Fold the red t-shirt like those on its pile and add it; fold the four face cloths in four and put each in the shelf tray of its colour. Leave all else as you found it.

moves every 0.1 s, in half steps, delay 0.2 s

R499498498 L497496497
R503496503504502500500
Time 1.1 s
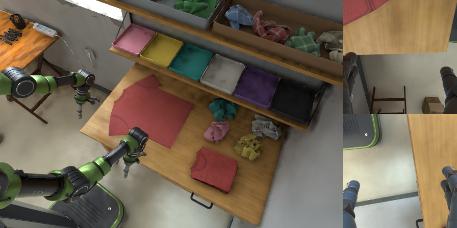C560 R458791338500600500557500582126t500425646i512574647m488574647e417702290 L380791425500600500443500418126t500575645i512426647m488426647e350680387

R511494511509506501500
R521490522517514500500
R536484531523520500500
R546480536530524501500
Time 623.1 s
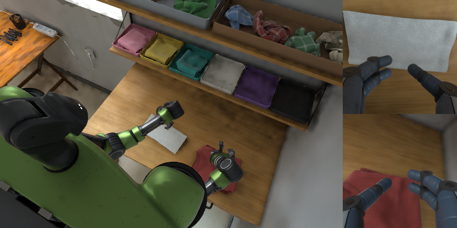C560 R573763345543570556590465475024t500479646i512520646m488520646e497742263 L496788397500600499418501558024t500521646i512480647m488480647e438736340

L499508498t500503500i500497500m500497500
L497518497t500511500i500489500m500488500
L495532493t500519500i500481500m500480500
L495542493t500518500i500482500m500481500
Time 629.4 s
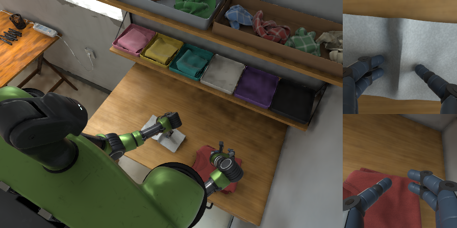C560 R573764346543571556590465475024t500479646i512520646m488520646e497742263 L495811395500600500419501558047t500532646i512468646m488468647e438736339

Lt500494500i500505500m500505500
L497504499t500494500i500505500m500505500
Lt500494500i500505500m500505500
L497502499t500494500i500505500m500505500
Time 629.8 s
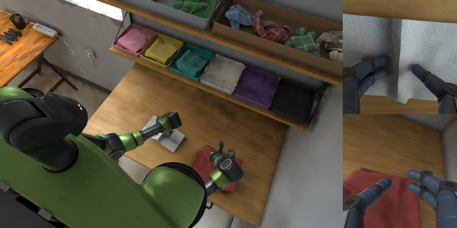C560 R573764346543571556590465475024t500479646i512520646m488520646e497742263 L495811395500600500418500558037t500526646i512472646m488472647e438736339

Lt500494500i500505500m500505500
Lt500494500i500505500m500505500
L497504499t500494499i500505500m500505500
Lt500493499i500505500m500505500
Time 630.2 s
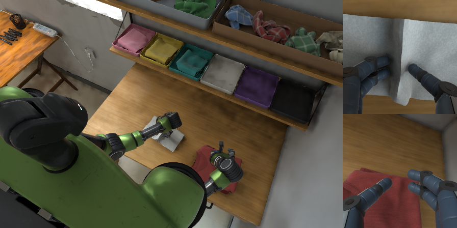C560 R573764346543571556590465475024t500479646i512520646m488520646e497742263 L495811395500600500418500558027t500521646i512477647m488477647e438736339

Lt500493499i500505500m500505500
L497502499i500505500m500505500
Lt500495500i500505500m500505500
Lt500499500i500505500m500505500
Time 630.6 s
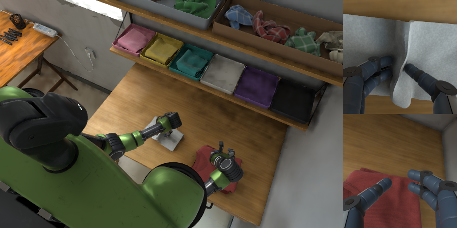C560 R573764346543571556590465475024t500479646i512520646m488520646e497742263 L495811395500600500418500558017t500516646i512481647m488481647e438736339

Li500506500m500505500
L497504499i500506500m500506500
L497504499i500507499m500506499
Lt500499499i500507499m500507499
Li500507499m500507499
Li500507499m500502499
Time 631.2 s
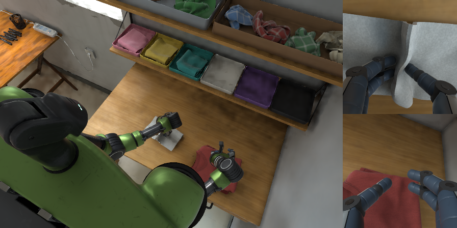C560 R573764345543571556590465475024t500479646i512520646m488520646e497742263 L495811395500600500418501558013t500516646i512487647m488486647e438736339

Li500507499
Li500503499m500503499
Lt500490496i500508496m500509497
Lt500483493i500513494m500514495
L497494499t500480490i500516492m500517493
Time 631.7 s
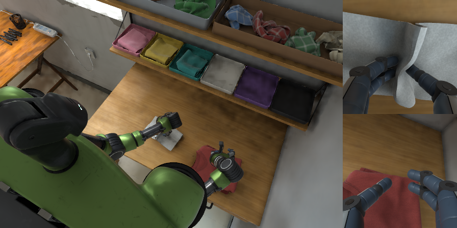C560 R573764345543571556590465475024t500479646i512520646m488520646e497742263 L495811395500600500418501558011t500517646i512490648m488488647e438736339

L497484499t500482491i500515493
L497470497t500483492m500514494
L497450497502500499500
L497436497
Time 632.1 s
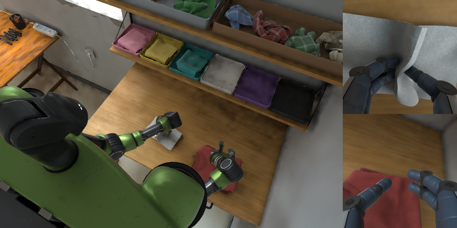C560 R573764346543571556590465475024t500479646i512520646m488520646e497742263 L495809395500600500418500558005t500514644i512492646m488491646e438736339

L497426497
L497424499
L497424499
L497426499502502499500
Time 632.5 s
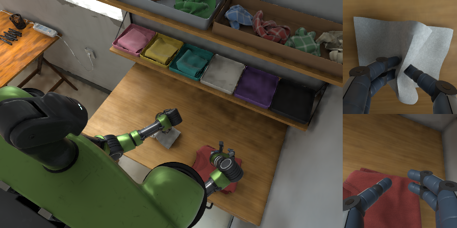C560 R573763346543571556590465475024t500479646i512520646m488520646e497742263 L495799395501600500418500558005t500514644i512492646m488491646e436737338

L497428499504504499500
L497428497507506495500
L497428497509508495500
L497426497509510495500
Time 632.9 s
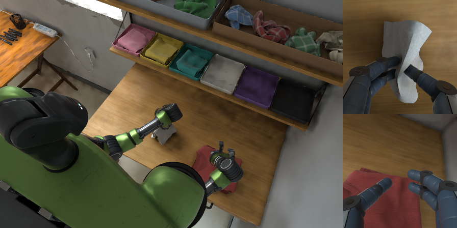C560 R573764346543571556590465475024t500479646i512520646m488520646e497742263 L494786395502600502419500559005t500514644i512492646m488491646e435737337

L499426496507514495500
L499426496507520497500
L503430497506526500500
L507434495505532502500
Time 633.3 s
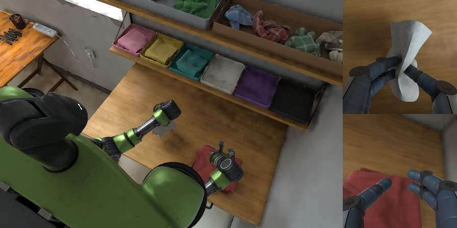C560 R573763346543571556590465475024t500479646i512520646m488520646e497742263 L494774394505600506423500564005t500514644i512492646m488491646e433738336

L515436494505534502500
L521438492506536504500
L525440492506536504500
L529442491505536502500
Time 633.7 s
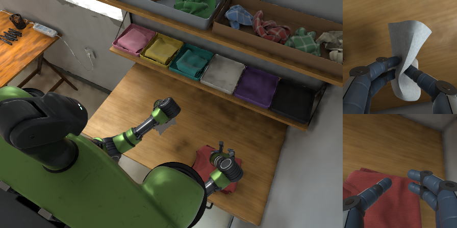C560 R573764346543571556590465475024t500479646i512520646m488520646e497742263 L496763394506599508436497577004t500513644i512492646m488492646e434738335

L533444491503536503500
L535446491503536503500
L537448490505536502500
L539448489505536502500
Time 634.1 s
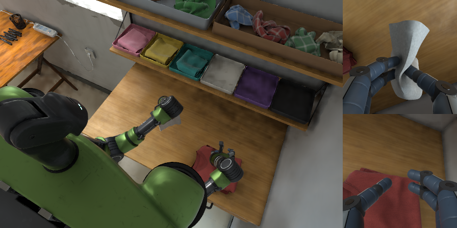C560 R573764346543571556590465475024t500479646i512520646m488520646e497742263 L502753393505599510454494589004t500513644i512492646m488492646e437737335

L541448489505536502500
L543444490505536502500
L545444489505536502500
L543442490505534502500
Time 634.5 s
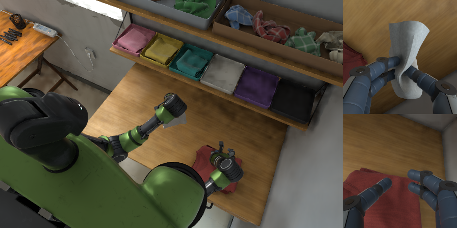C560 R573764346543571556590465475024t500479646i512520646m488520646e497742263 L509744391506599511474491596003t500513644i512492646m488492646e442735336

L541440490505532502500
L541440490507528502500
L542440492508524499500
L543442494508522499500
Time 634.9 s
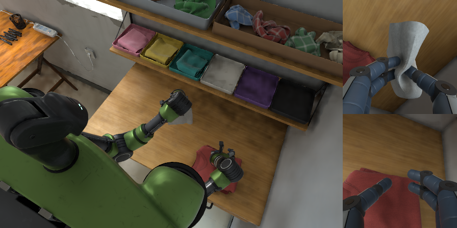C560 R573764346543571556590465475024t500479646i512520646m488520646e497742263 L517734390506599513493487599003t500512644i512493646m488492646e448732337

L545442495510520498500
L545444495510518498500
L545444495510516498500
L546446497508516499500
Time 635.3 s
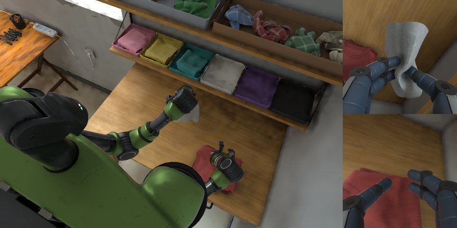C560 R573764346543571556590465475024t500479646i512520646m488520646e497742263 L525725389508598517506482598002t500512644i512493646m488492646e455728338

L547446499509518501500
L548446501509518501500
L546446504508518499500
L546446508510516498500
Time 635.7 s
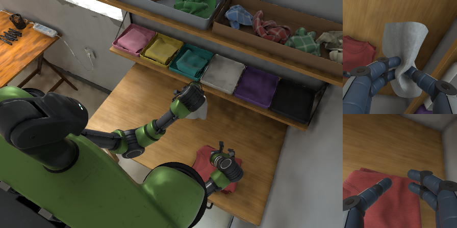C560 R573764346543571556590465475024t500479646i512520646m488520646e497742263 L533716389510597521516477596002t500512644i512493646m488492646e462723339

L545446511510518498500
L546446512510518498500
L544446515510518498500
L542448520512518498500
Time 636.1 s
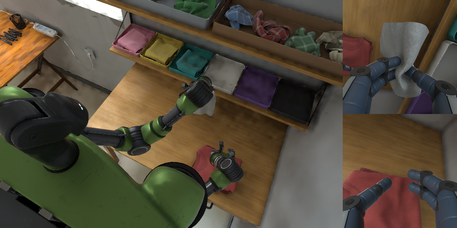C560 R573764346543571556590465475024t500479646i512520646m488520646e497742263 L542707390512596525525472593002t500512644i512493645m488493646e469717340

L541450527515516499500
L538450532516514498500
L539452534516514496500
L535456534514512497500
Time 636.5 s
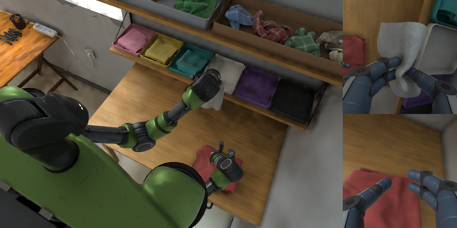C560 R573764346543571556590465475024t500479646i512520646m488520646e497742263 L550698394515594531534466588002t500512644i512494645m488493646e474712342

L527464532512510498500
L518476523510508498500
L508486514
hold
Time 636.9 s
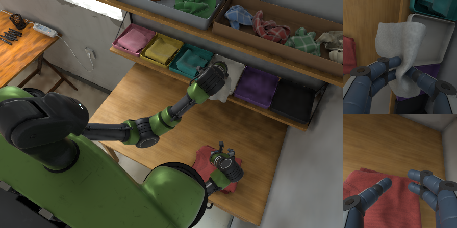C560 R573764346543571556590465475024t500479646i512520646m488520646e497742263 L556691400518591537539459582002t500512644i512494645m488493645e478706344

hold
hold
hold
hold
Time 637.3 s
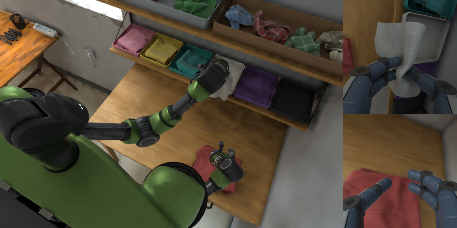C560 R573764346543571556590465475024t500479646i512520646m488520646e497742263 L557690402520590538540457581002t500512644i512494645m488493645e478706345

hold
hold
hold
hold
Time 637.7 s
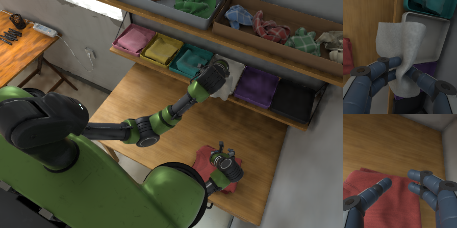C560 R573764346543571556590465475024t500479646i512520646m488520646e497742263 L557690402520590538540457581002t500512644i512494645m488493645e478706345

hold
hold
hold
hold
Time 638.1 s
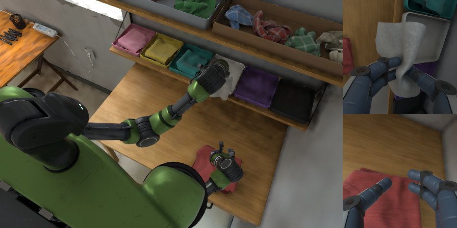C560 R573764346543571556590465475024t500479646i512520646m488520646e497742263 L557690402520590538540457581002t500512644i512494645m488493645e478706345

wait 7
L498498507502500499500
L503498518504500499500
L507500534507500495500
L511502545510500494500
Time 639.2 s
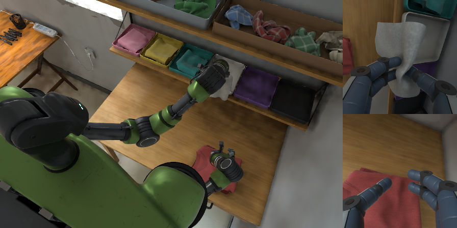C560 R573764346543571556590465475024t500479646i512520646m488520646e497742263 L557690402520590538540457581002t500512644i512494645m488493645e478706345

L514502553512500493500
L515502554516500492500
L516500554520500490500
L518500551523502487500
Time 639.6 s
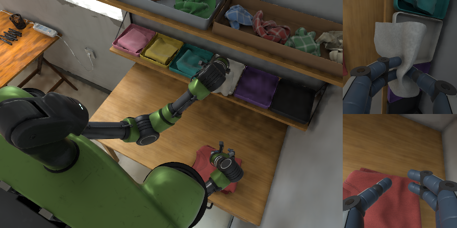C560 R573764346543571556590465475024t500479646i512520646m488520646e497742263 L559691409522588542539452579002t500512644i512494645m488493645e478705347

L519500549528500485500
L517502545532500483500i500511495
L518502542534500483500
L521502543532502483500
